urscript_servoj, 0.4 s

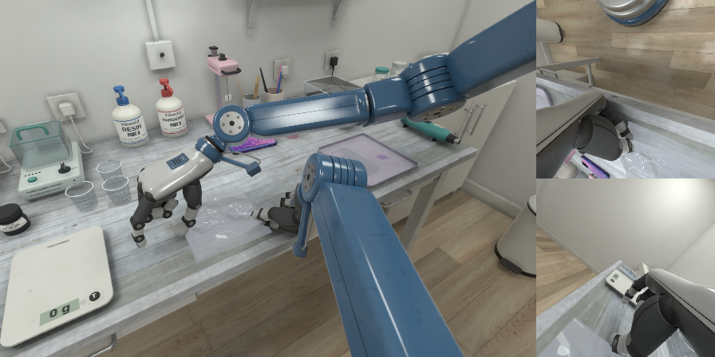R joints 37 26 -43 68 79 -36 -46, 871 -122 39, 23 26 -94, 61 71 35, 38, tips 21 21 176, 30 111 178, 8 51 103, -13 47 95, -28 48 89. L joints 39 6 -76 84 -155 57 81, 675 -236 18, 85 -26 -46, 53 41 74, 0, tips 19 -52 178, 24 -70 177, 9 -63 92, -14 -60 82, -31 -59 74. Torso joints 502. Camera 546 229 507, 19 -77 -61, -97 -25 0
servoj([0.6459, 0.4605, -0.7540, 1.1928, 1.3832, -0.6350, -0.8048]) # right
rq_move(183) # right
set_thumb([0.021, 0.021, 0.176]) # right
set_index([0.030, 0.111, 0.178]) # right
set_middle([0.008, 0.051, 0.103]) # right
set_ring([-0.013, 0.047, 0.095]) # right
set_little([-0.028, 0.048, 0.089]) # right
servoj([0.6844, 0.0993, -1.3231, 1.4738, -2.7006, 0.9938, 1.4159]) # left
rq_move(255) # left
set_thumb([0.019, -0.052, 0.178]) # left
set_index([0.024, -0.070, 0.177]) # left
set_middle([0.009, -0.063, 0.092]) # left
set_ring([-0.014, -0.060, 0.082]) # left
set_little([-0.031, -0.059, 0.074]) # left
set_torso([0.502])

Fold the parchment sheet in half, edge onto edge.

servoj([0.6398, 0.5119, -0.7515, 1.2358, 1.4129, -0.6468, -0.8018]) # right
rq_move(182) # right
set_thumb([0.022, 0.021, 0.176]) # right
set_ring([-0.014, 0.047, 0.095]) # right
set_little([-0.027, 0.048, 0.089]) # right
servoj([0.6830, 0.0984, -1.3242, 1.4674, -2.7004, 0.9913, 1.4154]) # left
set_thumb([0.022, -0.066, 0.175]) # left
set_index([0.025, -0.063, 0.176]) # left
set_ring([-0.015, -0.060, 0.082]) # left
set_little([-0.030, -0.059, 0.074]) # left
